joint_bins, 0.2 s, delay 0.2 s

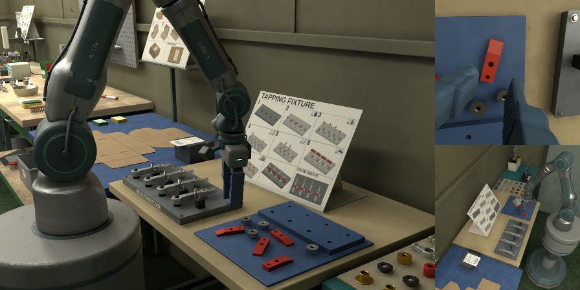R joints 21 17 134 17 30 -11, 396 -102 96, 6 13 -99, 41 90 14, 33. Torso joints 226. Base. Camera -344 -984 560, 60 75 -28, 78 -63 -3

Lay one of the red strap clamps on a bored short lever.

128 137 129 135 118 120 94 128 128 128 128
